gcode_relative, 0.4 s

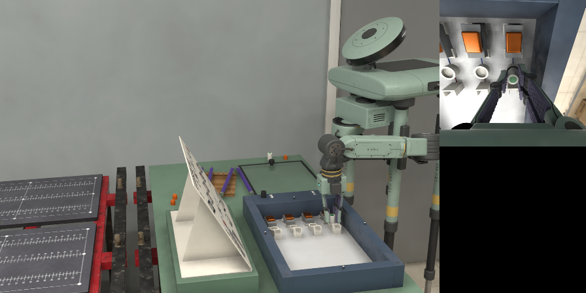R 516 310 866, -5 2 -100, -96 26 5, 19. Base. Camera 1519 1677 1675, -38 -87 -32, -91 41 -2

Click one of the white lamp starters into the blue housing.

G91 G1 X-2.4 Y0.9 Z-6.4 A-0.5 B-1.9 C0.0 S0.0
